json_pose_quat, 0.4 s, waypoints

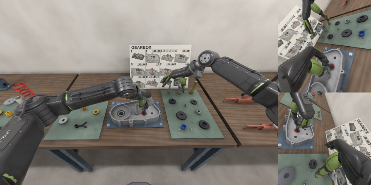R 585 -196 122, 0 0 -100, 49 87 0, 96, tips 15 -12 123, 21 106 124, 4 106 125, -13 107 122, -28 104 102. L 483 -30 77, -2 -1 -100, -77 63 1, 8, tips 15 -33 124, 24 -54 125, 6 -57 125, -10 -43 56, -22 -42 51. Base. Head 0 43. Camera 106 -1 536, 73 0 -68, 0 -100 0
{"right": {"position": [0.585, -0.196, 0.122], "rotation": [0.001, -0.256, -0.967, 0.001], "gripper": 0.096, "thumb": [0.015, -0.012, 0.123], "index": [0.021, 0.106, 0.124], "middle": [0.004, 0.106, 0.125], "ring": [-0.013, 0.107, 0.122], "little": [-0.028, 0.104, 0.102]}, "left": {"position": [0.483, -0.030, 0.077], "rotation": [0.012, 0.428, -0.904, 0.002], "gripper": 0.008, "thumb": [0.015, -0.033, 0.124], "index": [0.024, -0.054, 0.125], "middle": [0.006, -0.057, 0.125], "ring": [-0.010, -0.043, 0.056], "little": [-0.022, -0.042, 0.051]}, "base": [0.000, 0.000, 0.000], "head": [-0.001, 0.751]}

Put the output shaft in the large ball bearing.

{"right": {"position": [0.585, -0.196, 0.123]}, "left": {"position": [0.483, -0.031, 0.078], "gripper": 0.026, "thumb": [0.015, -0.023, 0.124], "index": [0.025, -0.069, 0.125], "middle": [0.006, -0.068, 0.125], "ring": [-0.010, -0.042, 0.058], "little": [-0.022, -0.041, 0.052]}, "base": [0.000, 0.001, 0.001], "head": [0.001, 0.751]}
